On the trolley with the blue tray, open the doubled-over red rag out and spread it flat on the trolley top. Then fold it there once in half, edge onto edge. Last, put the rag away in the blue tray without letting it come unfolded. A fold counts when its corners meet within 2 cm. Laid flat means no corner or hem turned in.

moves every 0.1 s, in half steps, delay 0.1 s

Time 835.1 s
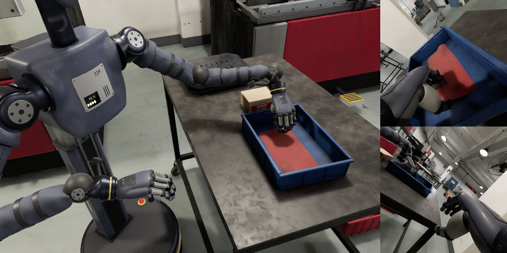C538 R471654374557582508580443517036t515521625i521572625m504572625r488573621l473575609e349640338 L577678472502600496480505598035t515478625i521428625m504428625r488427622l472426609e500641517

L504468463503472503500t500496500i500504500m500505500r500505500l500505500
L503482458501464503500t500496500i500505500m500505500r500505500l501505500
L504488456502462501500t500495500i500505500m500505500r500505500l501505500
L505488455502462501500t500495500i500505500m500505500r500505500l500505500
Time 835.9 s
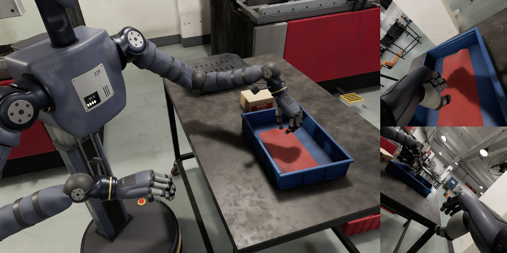C538 R470654374557582508580443517036t515521625i521572625m504572625r488573621l473575609e349640338 L579669454500600500434500575013t515467625i521440625m504440625r488440622l472439609e499645509

L503496454502462501500t500497499i500502500m500501500
L502498451502460501500t500489496i500506498m500503498
L500500449500460500500t500496499i500502500m500501500
L499504448500462500500t500492497i500505498m500503499
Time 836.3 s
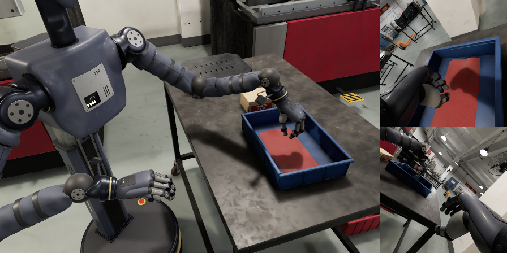C538 R471654374557582508580443517036t515521625i521572625m504572625r488573621l473575609e349640338 L579668444499600500415499553000t515459623i521445624m504444624r488444622l472442609e499647499

L498506450501462498500t501489496i500506498m500504499
L498506450501462498500t500504502i500499501m500500501
L498508450500460500500t500503501i500500501m500499500
L500508451500460500500t500506502i500498500m500498501
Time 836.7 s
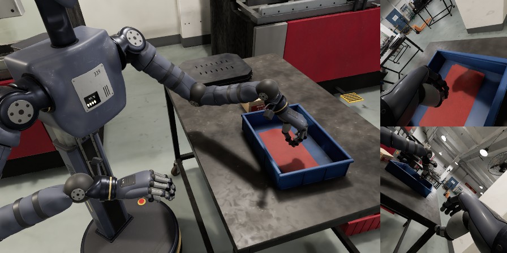C538 R470654374557582508580443517036t515521625i521572625m504572625r488573621l473575609e349640338 L579670433500600500404500527000t515458623i521445625m504446625r488444622l472442609e498648487

L498508450502462501500t500503501i500499500
L498506450500462500500
L497510452500462500500e506478446
L499514457501464498500e507474453
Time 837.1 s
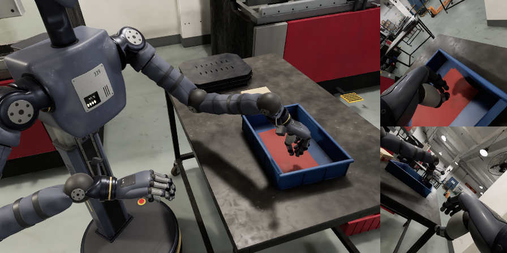C538 R470654374557582508580443517036t515521625i521572625m504572625r488573621l473575609e349640338 L579671422499600500400499498003t515462624i521444625m504444625r488444622l472442609e498644474

L500522466501474498500e502480460
L497532473500486500500
L499536485
L500532494
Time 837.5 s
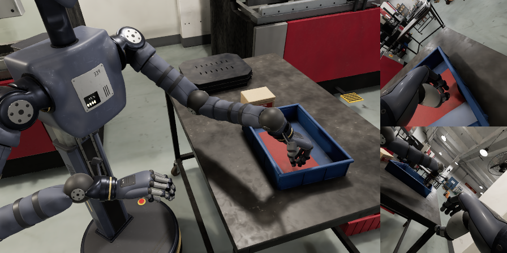C538 R470654374557582508580443517036t515521625i521572625m504572625r488573621l473575609e349640338 L579677415500600500402500481003t515462624i521444625m504444625r488444622l472442609e498642467

L503528499500500500500
L504524500
L504520500
L504520501
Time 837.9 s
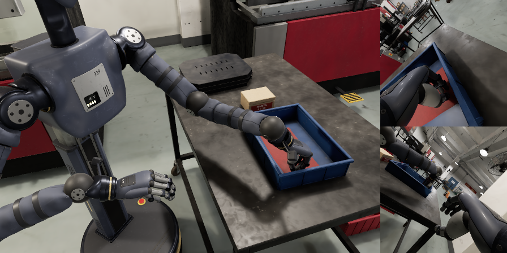C538 R470654374557582508580443517036t515521625i521572625m504572625r488573621l473575609e349640338 L579683415500600500402500481003t515462624i521444625m504444625r488444622l472442609e497642466

L504514501
hold
hold
hold
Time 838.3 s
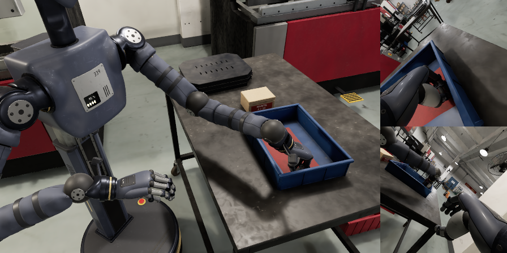C538 R470654374557582508580443517036t515521625i521572625m504572625r488573621l473575609e349640338 L580685415500600500402500481002t515462624i521445625m504444625r488444622l472442609e497642466

L497486501t500509500i500491500m500491500r500492500l500492500
L497472501t500517500i500481500m500484500r500483500l500485500
L497458503t500522500i500481500m500480500r500478500l500481500
L495450507i500484500m500485500l501485500
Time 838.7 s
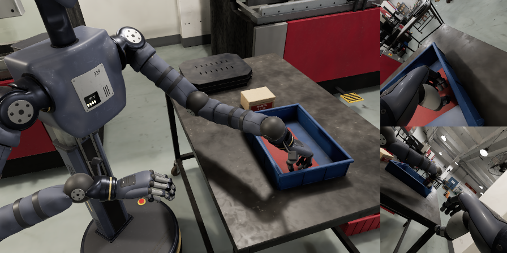C538 R470655374557582508580443517036t515521625i521572625m504572625r488573621l473575609e349640338 L579680415500600500402500481032t515477624i521429625m504430625r488428622l472428609e497642467

L485442516m500491500l500490500
L475438527
L464442538e504516545
L458448544e502518550
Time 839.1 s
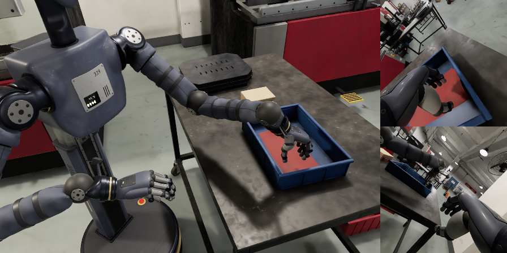C538 R470655374557582508580443517036t515521625i521572625m504572625r488573621l473575609e349640338 L574667420500600500402500481049t515485624i521421625m504421625r488420622l472418609e498644473

L453460550e494522549
L450470553
L445482558
L443492560
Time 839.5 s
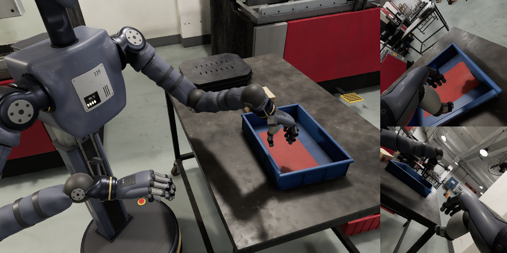C538 R470654374557582508580443517036t515521625i521572625m504572625r488573621l473575609e349640338 L564660431500600500402500481050t515486624i521421625m504421625r488420622l472418609e495650484

L443500560
L448502557
L467502537
hold
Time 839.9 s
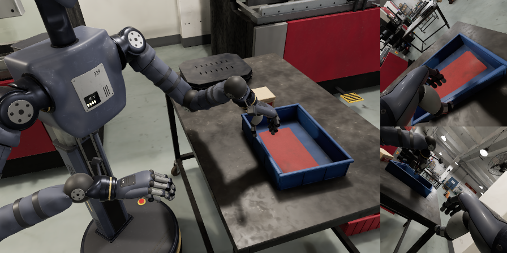C538 R470654374557582508580443517036t515521625i521572625m504572625r488573621l473575609e349640338 L553660442500600500402500481050t515486624i521421625m504421625r488420622l472418609e490655493

hold
hold
hold
hold
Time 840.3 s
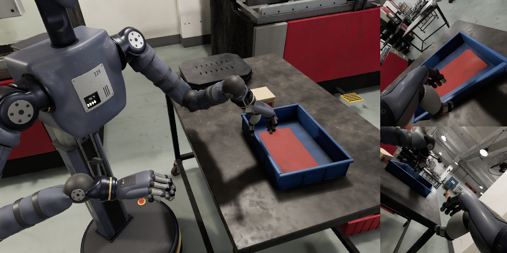C538 R471655374557582508580443517036t515521625i521572625m504572625r488573621l473575609e349640338 L553660442500600500402500481050t515486624i521421625m504421625r488420622l472418609e490655493

L498522506t500494500i500505500m500505500r500505500l500505500
L499542508
L499550508t500494500i500505500m500505500r500505500l500505500
L500546504t500496500i500505500m500505500r500505500l500505500
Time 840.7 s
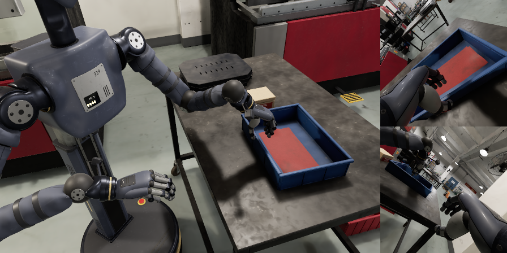C538 R470654374557582508580443517036t515521625i521572625m504572625r488573621l473575609e349640338 L553667444500600500402500481040t515480624i521425625m504426625r488425622l472423609e487658496

L500538500t500496500i500505500m500505500r500505500l500505500
L500528500t500496500i500505500m500505500r500505500l500505500
L500516500t500496500i500505500m500505500r500505500l500505500
Lt500496500i500505500m500505500r500505500l501505500
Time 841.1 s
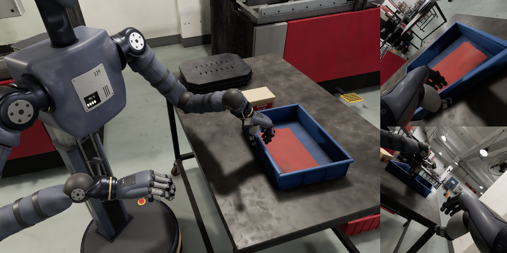C538 R470654374557582508580443517036t515521625i521572625m504572625r488573621l473575609e349640338 L553674444500600500402500481029t515476624i521431625m504432625r488431622l472429609e484660497

Lt500496500i500505500m500505500r500505500l501505500
Lt500496500i500505500m500505500r500505500l500505500
Lt500496500i500505500m500505500r500505500l500505500
Lt500495500i500505500m500505500r500506500l500505500
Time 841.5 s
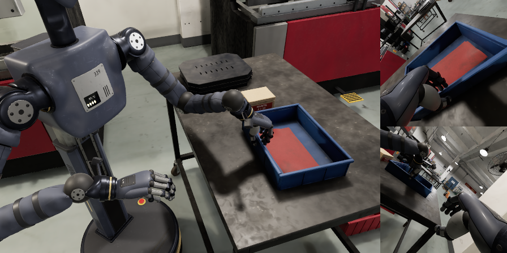C538 R470654374557582508580443517036t515521625i521572625m504572625r488573621l473575609e349640338 L553674444500600500402500481018t515471624i521438626m504438625r488437622l472435609e484660497

Lt500495500i500506500m500505500r500506500l500505500
Lt500495500i500506500m500505500r500506500l500505500
Lt500501500i500506500m500505500r500506500l500505500
Lt500501500i500506500m500505500r500506500l500505500
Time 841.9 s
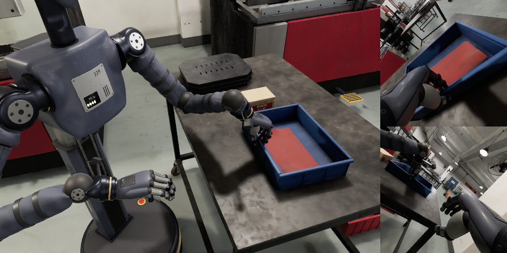C538 R470654374557582508580443517036t515521625i521572625m504572625r488573621l473575609e349640338 L553674444500600500402500481009t515469625i521445626m504444625r488445622l472442609e484660497

Li500505500m500505500l500505500
Lt501488497i500504498m500501499r500504500l500505500
Lt502476492i499509495m500503497
Lt503466486i499514492m501505496r501505498
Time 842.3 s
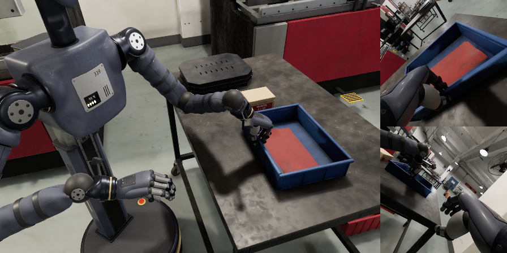C538 R471654374557582508580443517036t515521625i521572625m504572625r488573621l473575609e349640338 L553674444500600500402500481005t515467624i521448625m504447625r487448623l472448609e484660497

Lm501506496r501507497
L510498502i498516493m501507497r501508496l501502499
L520498503e513490505
L530498505498502499500
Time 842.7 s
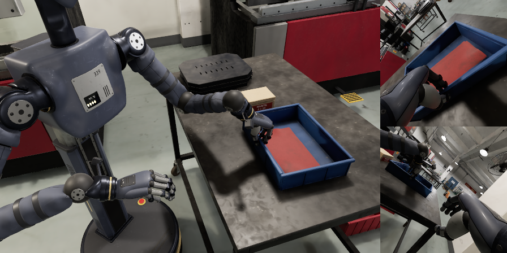C538 R470654374557582508580443517036t515521625i521572625m504572625r488573621l473575609e349640338 L555674444500600500402500482003t516466624i521448625m505448624r487449622l472449609e485659497

L536498505
L542498508499502502500
L548498508500504500500
L549498506500504500500
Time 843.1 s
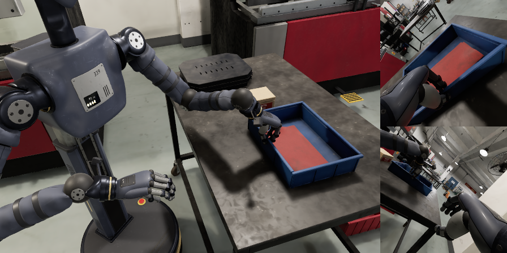C538 R470654374557582508580443517036t515521625i521572625m504572625r488573621l473575609e349640338 L564674445500600500401500484003t516466624i520447625m505448624r487450622l473450609e489656497

L549498506500504500500
L548498508
L547498507500504500500
L541498505
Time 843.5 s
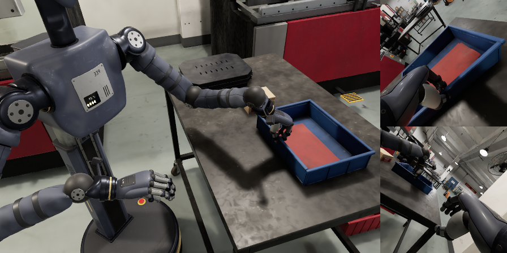C538 R470654374557582508580443517036t515521625i521572625m504572625r488573621l473575609e349640338 L574674446500600500401500487003t517465624i520447626m505448624r487451621l473450609e494652496

L535498505498502499500
L528498504
L522498504500502500500
L512498502t500470487i499518492m500505498r501504498
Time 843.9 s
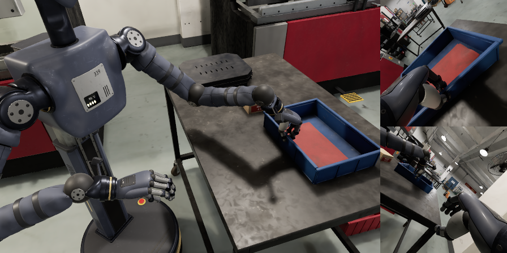C538 R470654374557582508580443517036t515521625i521572625m504572625r488573621l473575609e349640338 L581674447501600500401501489003t517465624i520447626m505448624r487452621l473450609e497649495

hold
L498498499499500502500
hold
Lt499477491i498514494m500504498r501503499
Lt499492498i499505498m500501499r500501500
L500498500499502502500t500501500i500499500m500499500r500499500l500499500
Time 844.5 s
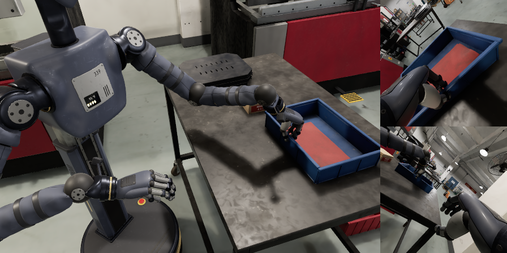C538 R471654374557582508580443517036t515521625i521572625m504572625r488573621l473575609e349640338 L581674447501600500401501489004t518466624i523446626m504448625r487451622l473450609e497649494

Lt500502500i500498500m500498500r500498500l500498500
Lt500503500i500497500m500497500r500496500l500496500
Lt499503500i500496500m500496500r500495500l500495500
L500498500t498511499i499486499m500487500r500486500l499484501
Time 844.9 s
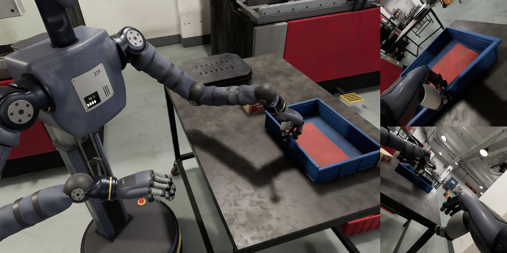C538 R470654374557582508580443517036t515521625i521572625m504572625r488573621l473575609e349640338 L581674447500600500401500490010t518469625i522442626m504445625r487447622l473446608e497649494

L500486500t498517499i499480499m500479500r500476500l499478501
L498470499t498523500i499475500m500476501r500473500l500477502
L499454502t499525500i499475500m500476501r500472500l500473498
L498448506t500526500i500475500m500475501r501477501l500478496
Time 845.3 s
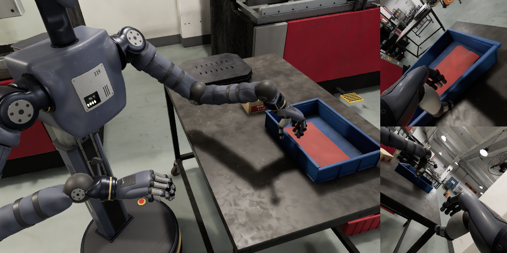C538 R470655374557582508580443517036t515521625i521572625m504572625r488573621l473575609e349640338 L581668447500600499401500490061t515493625i521415626m504419626r487418622l472417610e499647494

L496450522501510503500t500518499i500481499m500477500r500477500l501485495
L494458538501522503500l500489495
L489474556500530500500l500492496
L488488566500534500500
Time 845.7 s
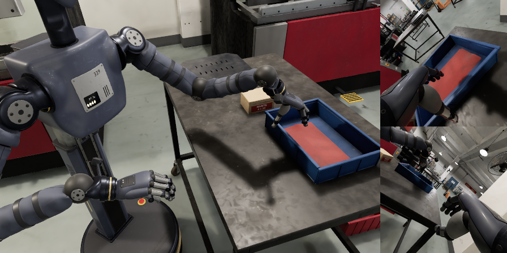C538 R471655374557582508580443517036t515521625i521572625m504572625r488573621l473575609e349640338 L580659455499600500400499503096t515511624i521396625m504396626r487395622l472399604e499646502

L486494570500536500500
L486494570499536502500
L487494568499536502500
L489494569500536500500
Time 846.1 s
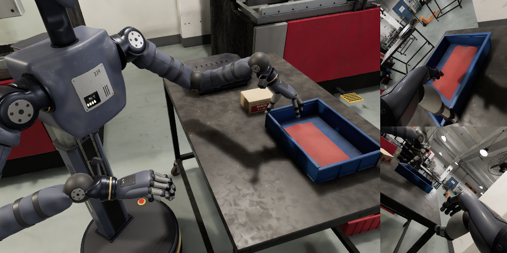C538 R470654374557582508580443517036t515521625i521572625m504572625r488573621l473575609e349640338 L577658470499600500405499530096t515511624i521396625m504396626r487395622l472397603e496645518

L486494570500536500500
L486494570500536500500
L486494570500536500500
L489498569499536502500
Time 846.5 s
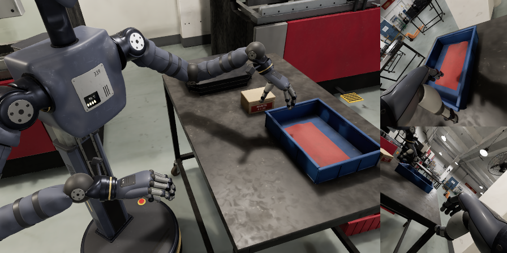C538 R470654374557582508580443517036t515521625i521572625m504572625r488573621l473575609e349640338 L574657485500600501416499555096t515511624i521396625m504396626r487395622l472397603e491642531

L489500569499536502500
L486504570500536500500
L486504570500536500500
L486504570500536500500
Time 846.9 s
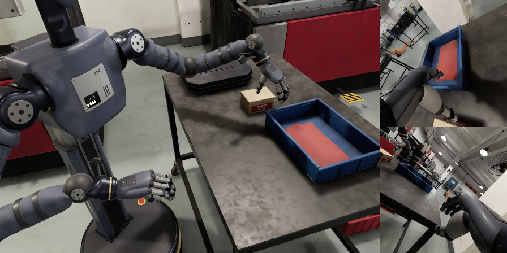C538 R470654374557582508580443517036t515521625i521572625m504572625r488573621l473575609e349640338 L571657500500600500434499575096t515511624i521396625m504396626r487395622l472397603e488638540

L486504570500536500500
L486506570502536501500
L489504569502536501500
L489504569500536500500
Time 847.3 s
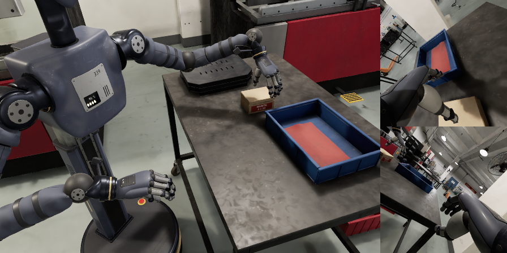C538 R470654374557582508580443517036t515521625i521572625m504572625r488573621l473575609e349640338 L568658515500600501457499590096t515511624i521396625m504396626r487395622l472397603e487633545

L488504566499536502500
L488504560502532501500
L493502536502518501500
hold
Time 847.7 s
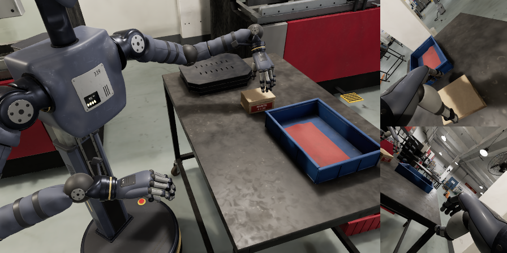C538 R471654374557582508580443517036t515521625i521572625m504572625r488573621l473575609e349640338 L566659527500600500477500597096t515511624i521396625m504396626r487395622l472397603e489628547

hold
L500498500500500500500
hold
L500500500
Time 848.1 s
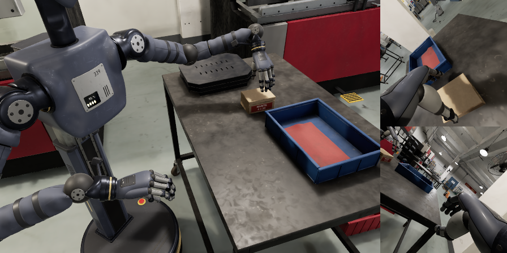C538 R470654374557582508580443517036t515521625i521572625m504572625r488573621l473575609e349640338 L566659527500600500478500597096t515511624i521396625m504396626r487395622l472397603e489628547

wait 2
Lt500501500i500498500
Lt500507497i500491496m500495497r500498499
Lt500516492i500483490m500488493r500491495l499495497
Lt501521487i499479487m500479487r500484490l499491494
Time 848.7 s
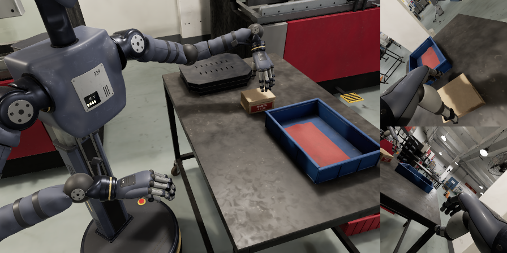C538 R470654374557582508580443517036t515521625i521572625m504572625r488573621l473575609e349640338 L566659527500600500477500597096t515515622i521393624m504393624r487394621l472397603e489628547

Lt500518487i500482486m500480486r501483488l498483486
Lt499511490i500489490r500484488l498483484
Lt499505495m500493494r500489491
Lt497502498m500497498l499494493
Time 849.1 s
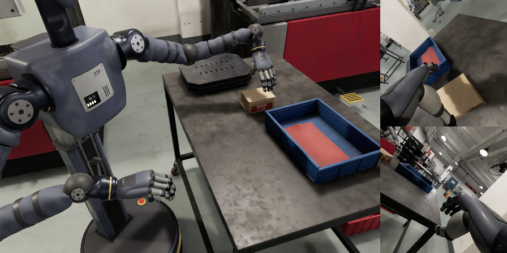C538 R470654374557582508580443517036t515521625i521572625m504572625r488573621l473575609e349640338 L566659527500600500477500597096t515535608i521372608m504372609r488373608l470378588e489628547

Lt500501499i500499499
L500512500t501496504i500505504m500505504r500504504l502504505
L498534499
L498550499i500505504m500505504r500504504
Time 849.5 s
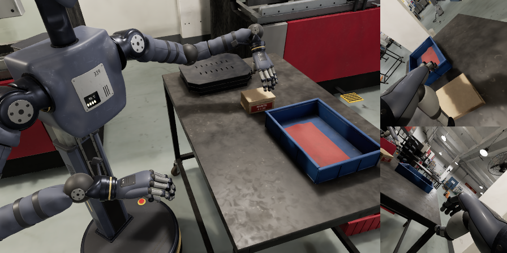C538 R470654374557582508580443517036t515521625i521572625m504572625r488573621l473575609e349640338 L566661527500600500477500597096t515535609i521373609m504372610r487372606l470377586e488629547

L500548500t500496503i500504504m500504504r500505504l501503504
L500542500i500504503m500504503r500504504
L500534500t500496502
L499530497i500501500m499500500
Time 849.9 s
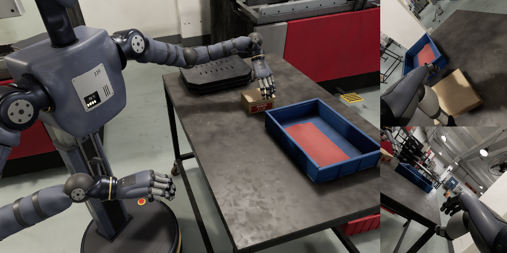C538 R471654374557582508580443517036t515521625i521572625m504572625r488573621l473575609e349640338 L566671527499600500477500597096t515530613i521378614m504378615r487377612l472382591e487632545

L499526497t500498501i500502502m500501501r500501500
L498526499t500501500i500500501
L500524500t500500501i500501500
L500518500t500492504i500505502m500504501
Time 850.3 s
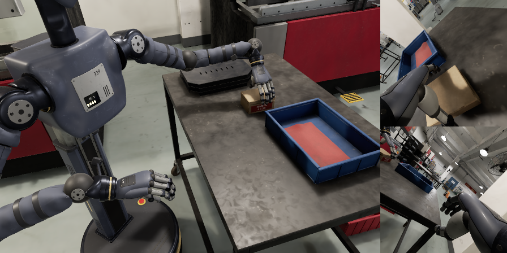C538 R470654374557582508580443517036t515521625i521572625m504572625r488573621l473575609e349640338 L566676526500600500477500597096t515528614i521380615m504379616r487378612l472382591e487634544

L500508500t500499500i500499499m500499500
Lm500499500
Li500497499
hold
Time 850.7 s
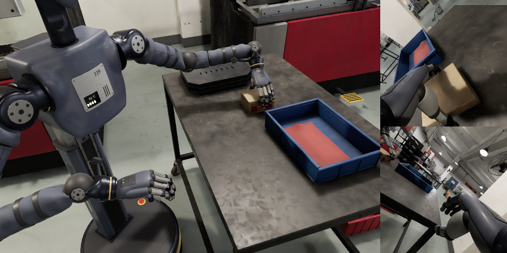C538 R470654374557582508580443517036t515521625i521572625m504572625r488573621l473575609e349640338 L566678526500600500477500597096t514526615i521380615m504379616r487378612l472382591e487635544

Lt501495504i500508506m500508506r500508506l500506506
Lt501488507i500512508m500512508r500512508l500510508
L500498500t500489507i500513508m500513508r500512508l500511509
Lt500492504i500514506m500513504r500513505l501511507
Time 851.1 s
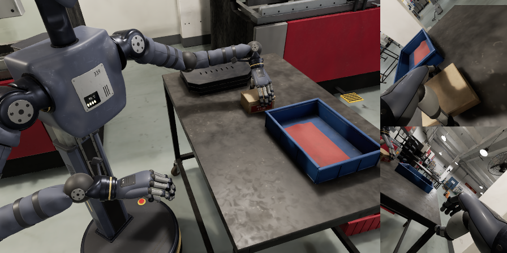C538 R470654374557582508580443517036t515521625i521572625m504572625r488573621l473575609e349640338 L566678526500600500477500597096t515520619i521387621m504387622r488387618l472390599e487635544

Lt500505497i500503501m500513502r500512502l500506504
Lt501496501i500506502m500501500r500505501
Lt501474507i499509503m500500501
Lt501460508i499518505m500502501
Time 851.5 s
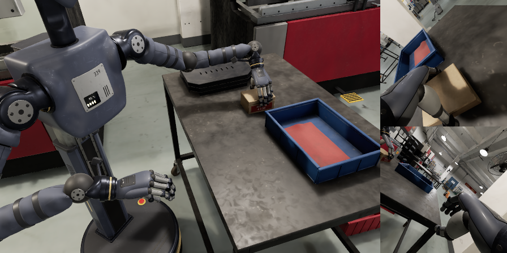C538 R470655374557582508580443517036t515521625i521572625m504572625r488573621l473575609e349640338 L566678526500600500477500597096t515518620i521393623m504398625r488398622l472398604e487635544

Lt501460505i499520504m500506500l500502501
Lt502464504i499524505m500506500l500503502
Li499525505
hold
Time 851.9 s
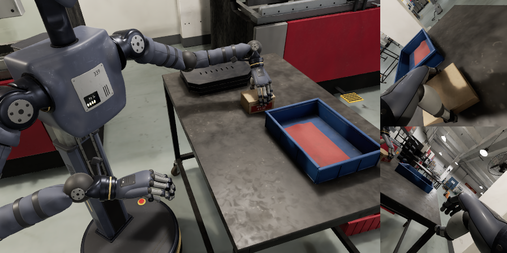C538 R470654374557582508580443517036t515521625i521572625m504572625r488573621l473575609e349640338 L566678527500600501478499597096t515510623i521393623m504398625r488397622l472397603e487634544

L501502498l500505502
hold
L501500498
Lt499466503i500522505l500502501
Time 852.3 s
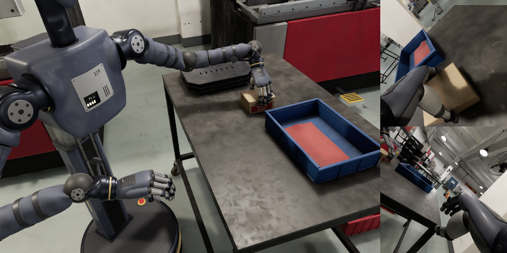C538 R470654374557582508580443517036t515521625i521572625m504572625r488573621l473575609e349640338 L566678526500600501478499597096t516511623i521394623m504399626r488397622l472399604e487634544

L498498499
hold
hold
L500496500t497468503i500525505
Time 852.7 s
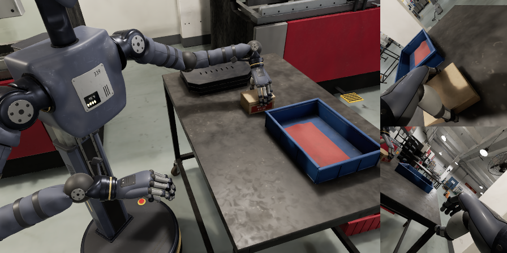C538 R471654374557582508580443517036t515521625i521572625m504572625r488573621l473575609e349640338 L566677526500600500477500597096t517510623i521393623m504399626r488397622l472398604e487635544

hold
hold
L500496500
L500494500t496468503i500523505
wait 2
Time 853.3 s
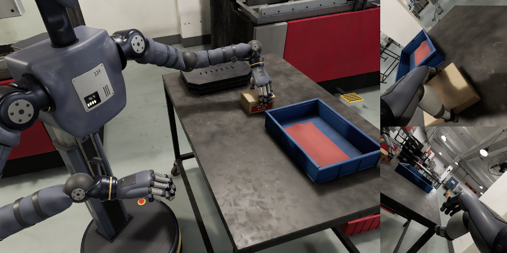C538 R471654374557582508580443517036t515521625i521572625m504572625r488573621l473575609e349640338 L566677526500600500477500597096t515510623i521393623m504399626r488397622l472398604e487634544

hold
Lt497469503i500524505m500506500l500504502
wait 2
L495476496
L488458491499502497500
L466460478
